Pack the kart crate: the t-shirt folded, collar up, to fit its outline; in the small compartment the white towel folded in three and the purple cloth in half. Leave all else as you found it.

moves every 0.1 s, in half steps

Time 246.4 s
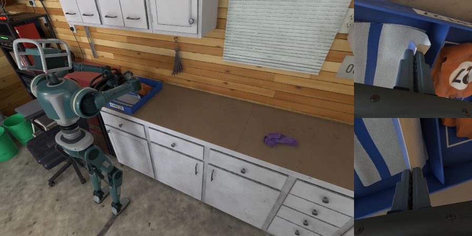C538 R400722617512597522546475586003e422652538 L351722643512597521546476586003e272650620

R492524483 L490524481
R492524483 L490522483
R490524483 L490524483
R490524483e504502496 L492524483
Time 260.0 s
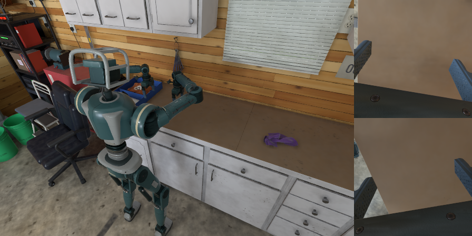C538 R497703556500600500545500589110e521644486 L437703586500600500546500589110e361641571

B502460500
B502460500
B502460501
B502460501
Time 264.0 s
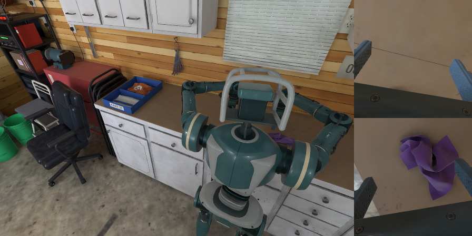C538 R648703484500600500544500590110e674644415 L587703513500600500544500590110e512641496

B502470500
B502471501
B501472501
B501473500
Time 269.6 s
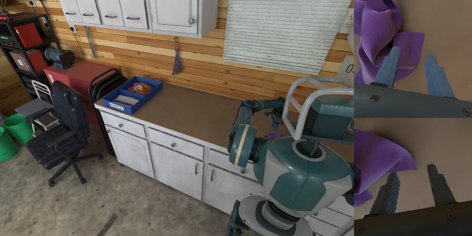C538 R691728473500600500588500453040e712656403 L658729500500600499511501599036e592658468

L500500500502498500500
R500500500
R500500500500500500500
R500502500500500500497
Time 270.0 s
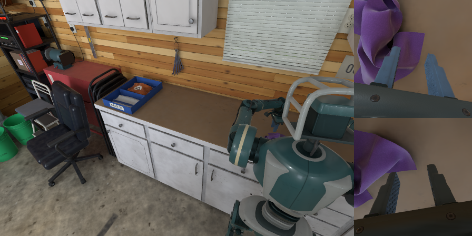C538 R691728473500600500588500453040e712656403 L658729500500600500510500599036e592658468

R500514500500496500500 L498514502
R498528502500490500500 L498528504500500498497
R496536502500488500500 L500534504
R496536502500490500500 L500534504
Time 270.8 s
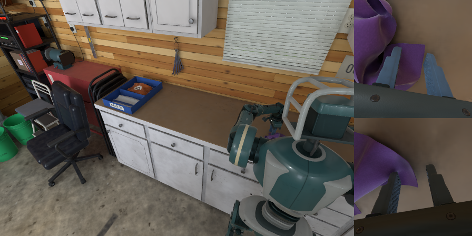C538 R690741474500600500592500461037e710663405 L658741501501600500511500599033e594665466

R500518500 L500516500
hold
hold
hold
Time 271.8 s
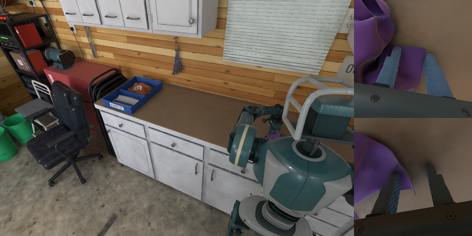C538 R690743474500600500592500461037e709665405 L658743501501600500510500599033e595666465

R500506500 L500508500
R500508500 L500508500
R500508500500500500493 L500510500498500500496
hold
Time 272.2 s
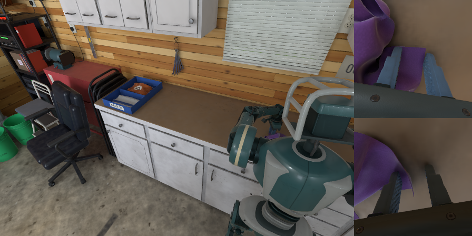C538 R690743474499600501592501461030e709665405 L658743501501600500510500599029e595667465

hold
hold
R504508500498500498495 L498508500500500502495
hold
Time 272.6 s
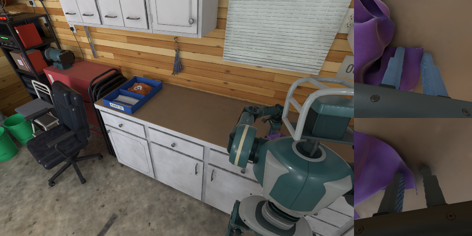C538 R690743474499600500592501461025e709666405 L658743501500600500510500599024e595667465

hold
R504508498500500498500
R504508498500500498495 L500510498500500500495
hold
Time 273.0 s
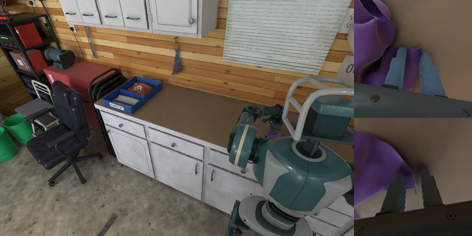C538 R690743474500600501592501461021e709665405 L658743501501600500510500599020e595667465

L500508500
hold
R504508500498500498479 L500508500498500500490
L498510500498500500490
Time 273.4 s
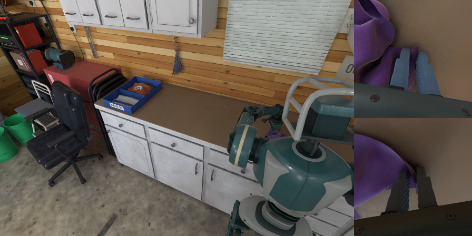C538 R690743474500600500592500461008e709665405 L658743501501600500510500599009e595667465

L500510498500500500494
R502508498 L498508498500500500495
hold
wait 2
L500510500
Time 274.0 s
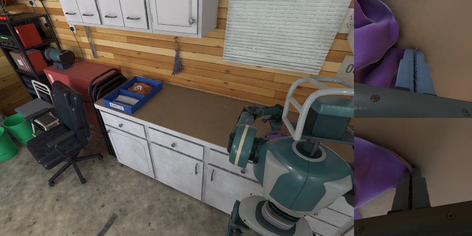C538 R690743474500600500592500461002e709665405 L658743501501600500510500599002e595667465

hold
hold
L498508500
hold
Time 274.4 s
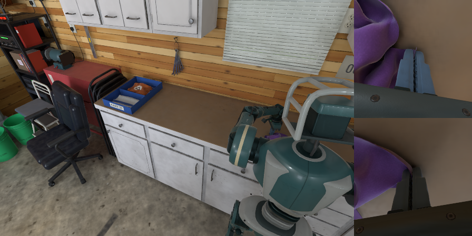C538 R690743474500600500592500461002e709665405 L658743501501600500510500599002e595667465

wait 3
L500510500
hold
L498508500
hold
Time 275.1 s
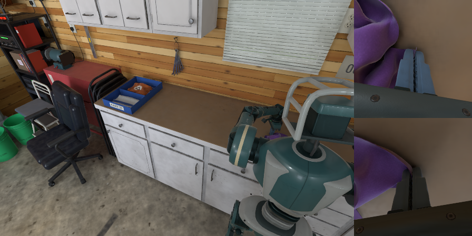C538 R690743474500600500592500461002e709665405 L658743501501600500510500599002e595667465

hold
hold
L500510500
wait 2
R502510500 L500508500
hold
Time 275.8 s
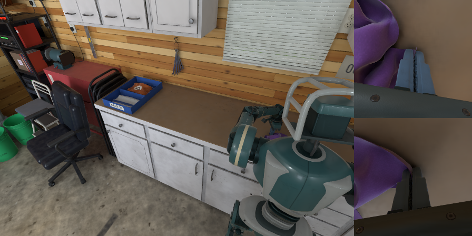C538 R690743474500600500592500461002e709665405 L658743501501600500510500599002e595667465

hold
R502508498500500500500
L500510500
hold
hold
L500508500
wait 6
L500510500
hold
L500508500
R502510500
hold
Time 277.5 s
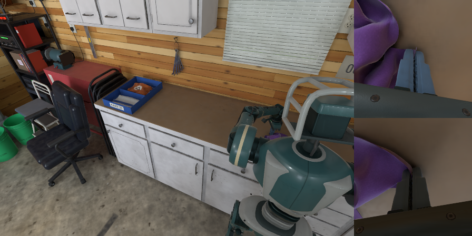C538 R690743474500600501592500461002e709665405 L658743501501600500510500599002e595667465

R502508498
L500510500
hold
hold
L500508500
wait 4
R502494500498496500500 L498494498500502502500
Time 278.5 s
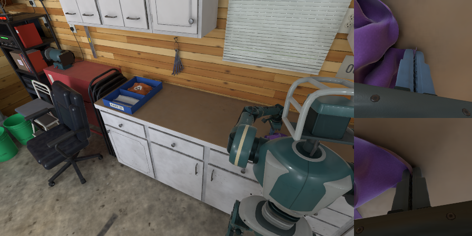C538 R690743474500600501592500461002e709665405 L658743501501600500511500599002e595667465

R502480502498490500500 L498478496500504502500
R500466504498488500500 L498466496500506500500
R500462500498488498500 L498462496500506500500
R500460498500480498500 L495460494500506500500
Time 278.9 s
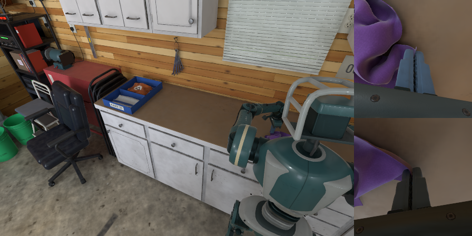C538 R691736474501600499595499470002e710663405 L657736500500600500515500599002e593663467

R502460496502472498500 L495460490502508500500
R502460496502468498500 L493458491502510500500
R500458496502466498500 L493458491502510500500
R499460494502466500500e511472493 L493458491502510500500e481468510
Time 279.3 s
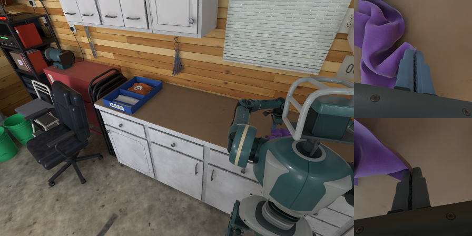C538 R691727473502600501600498494002e712658403 L656727498500600502522498598002e587658469

R501460494502468500500 L493460491502510500500
R501460494502468498500 L493460491502508500500
R499460494502468498500 L493460491502508500500
R500458496502468498500 L493458491504510500500
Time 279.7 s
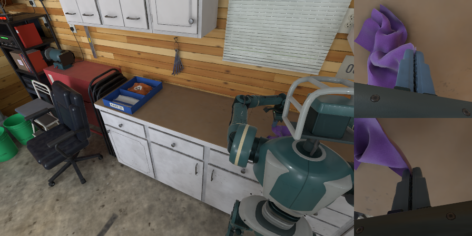C538 R691718472503600503598497518002e715652401 L654718496501600504528496596002e583652471

R500458496502468498500 L493458489504510498500
R499460494502468498500 L493460489502508498500
R499462492502470496500 L493462489502508500500
R501464490502470496500 L493462489504508500500
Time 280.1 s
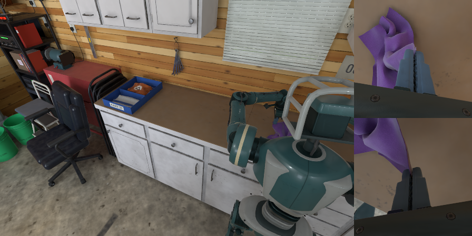C538 R691710470504600505591494540002e717648399 L653709494502600506534493594002e579647472

R501462492502470496500 L493462489504508498500e482474502
R499462492502470496500e505474491 L491462489502508498500e484474502
R499462492502468496500 L491462489502508500500
R499462492502468496500 L491462491504508500500
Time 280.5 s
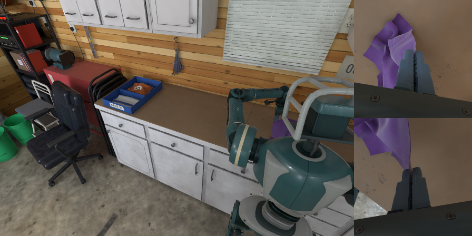C538 R691701469505600508579491561002e719643397 L651701492503600509540491591002e575642472

R499462492500470496500 L493464489504508498500
R499462492502470496500 L493462489504508498500
R499462492502470496500 L491462489504508500500
R501462490502470496500 L493462489504508500500
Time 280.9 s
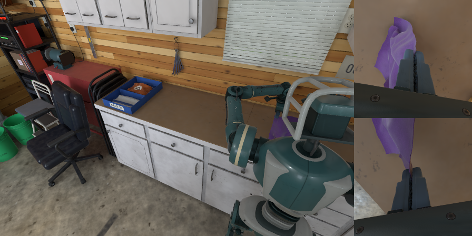C538 R690693467507599510563488577002e720639395 L649693489505599512545487588002e572638472

R499462490502472496500 L493462489502506498500
R497456490502480498500 L493456491502504498500
R495452490502488498500e501472490 L493450491502502500500e491470495
R497448490502494498500e499468490 L495448488502500500500e495468492
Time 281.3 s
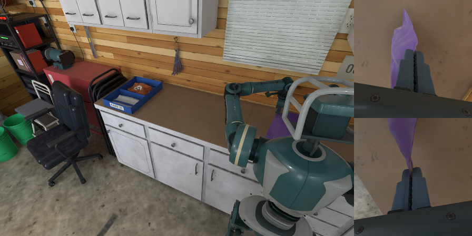C538 R690683465507599513552485584002e721635392 L648683487507599513547485587002e569634472

R497448488500494498500 L493448489e493472493
R495450490500494498500 L493450491502500500500
R495450490502494498500 L495450490
R495448490502494498500 L495448490502500500500
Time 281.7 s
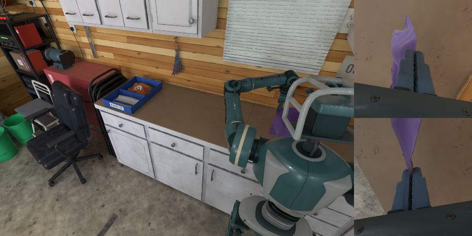C538 R689672463508599514548484586002e721629391 L647672485507599514547484587002e568628470

R497452490502494498500 L493452491
R497470494 L495470494
hold
R500500500
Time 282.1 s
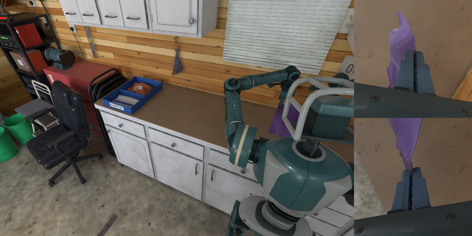C538 R689667462509599514546483587002e720627390 L646666484507599515547483587002e567625469

hold
L500500500500500498500
hold
hold
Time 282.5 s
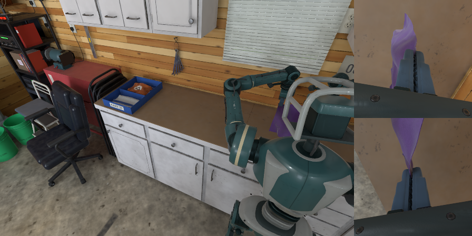C538 R689667461509599514546483587002e720627390 L646666484508599515546483587002e567625469

hold
hold
hold
hold
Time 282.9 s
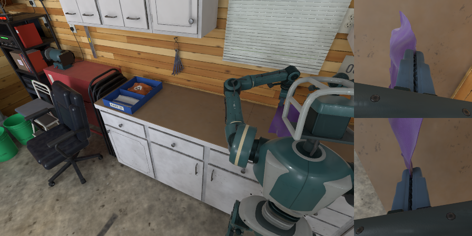C538 R689667461509599514546483587002e720627390 L646666484508599515546483587002e567625469

hold
hold
hold
hold
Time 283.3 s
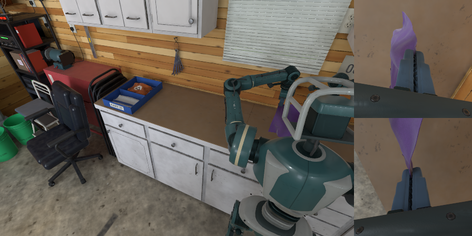C538 R689667461509599514546483587002e720627390 L646666484508599515546483587002e567625469

hold
hold
R500498498502500500500 L498498498502500500500
R501496494 L494496497
R503494490502500500500 L492496497502500498500
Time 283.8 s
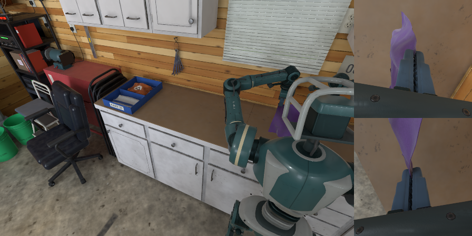C538 R689666461509598515546482587002e721627389 L645666484508598516546482587002e566625469

R503494490502500500500 L492496497504500498500
R501494492504500500500 L494494497
R501494492 L494494497502500498500
R503494492502500500500 L492496497502500498500
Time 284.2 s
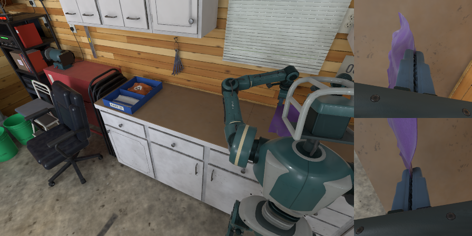C538 R689665459509598517547480586002e722626387 L644665483510598518546480586002e564625469

R501494492502500498500 L492496499
L496496498502500500500
R500500498
L500500500
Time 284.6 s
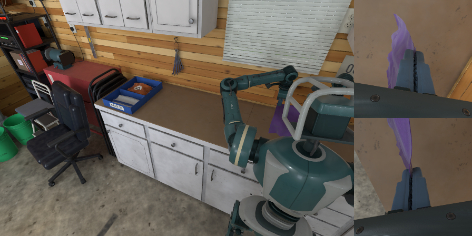C538 R689664458510598518546479586002e723626386 L643664483510598519546479586002e562625469

hold
hold
hold
hold
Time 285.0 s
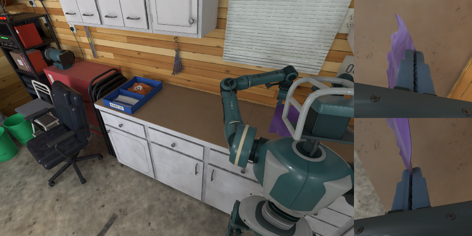C538 R689664458510598518546479586002e723626386 L643664483510598519546479586002e562625469

hold
hold
hold
hold
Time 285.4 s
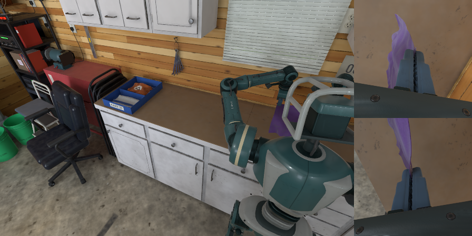C538 R689664458510598518546479586002e723626386 L643664483510598519546479586002e562625469

hold
hold
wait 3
B500502500
B500503500
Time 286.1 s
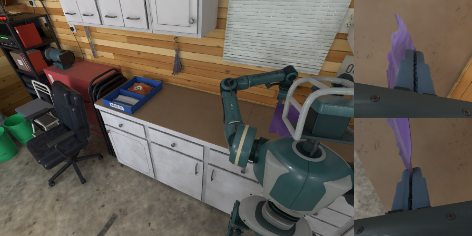C538 R689664458510598518546479586002e723626386 L643664483510598519546479586002e562625469

B500504500
B500505500
B500506500
B500507500
